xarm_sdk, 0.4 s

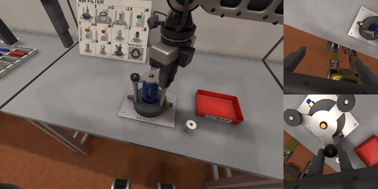R 380 -44 178, 0 0 -100, 77 -64 0, 29. L 331 229 315, 0 0 -100, 0 -100 0, 110. Base. Head 5 50. Camera 117 7 424, 64 6 -77, 9 -100 0
right.set_servo_cartesian([380.5, -44.3, 178.2, -180.0, 0.4, 50.1])
right.set_gripper_position(224)
left.set_servo_cartesian([331.4, 229.3, 315.0, 180.0, 0.0, 0.0])
left.set_gripper_position(850)
base.move(0.0, 0.0, 0.0)
head.move(4.9, 50.0)

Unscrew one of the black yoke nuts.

right.set_servo_cartesian([380.3, -44.1, 178.2, -180.0, 0.4, 51.4])
right.set_gripper_position(348)
left.set_servo_cartesian([331.6, 229.3, 315.1, 179.9, 0.0, 0.0])
head.move(4.9, 49.9)
